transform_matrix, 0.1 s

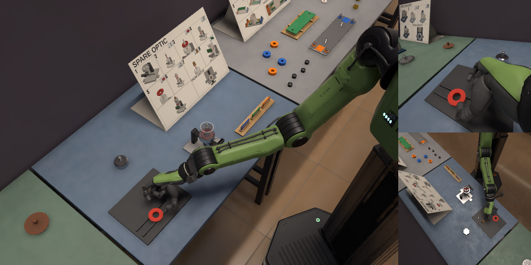R 684 -205 51, 44 43 -79, 69 -72 0, 36, tips 15 12 112, 15 81 113, 6 43 74, -10 40 66. Base. Camera 751 362 1157, -21 -57 -79, -94 35 0
matrix: 0.571 0.692 0.442 0.684 0.543 -0.722 0.429 -0.205 0.617 -0.005 -0.787 0.051; gripper: 0.036; thumb: 0.015 0.012 0.112; index: 0.015 0.081 0.113; middle: 0.006 0.043 0.074; ring: -0.010 0.040 0.066
base: 0.000 0.000 0.000

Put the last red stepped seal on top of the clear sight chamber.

matrix: 0.558 0.708 0.433 0.694 0.556 -0.706 0.439 -0.194 0.616 -0.004 -0.787 0.033; gripper: 0.035; thumb: 0.015 0.011 0.112; ring: -0.010 0.040 0.067
base: 0.000 0.000 0.001
